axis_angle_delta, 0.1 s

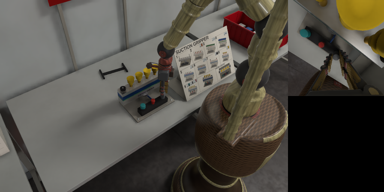R 397 124 86, 0 0 -100, 53 -85 0, 24. Base. Camera -195 831 1018, 50 -48 -72, -70 -72 -1

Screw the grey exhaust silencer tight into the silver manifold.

position: 0.0 0.0 -0.1; rotation: -0.04 0.12 0.99 0.1; gripper: 3.4
base: 0.0 0.0 0.0
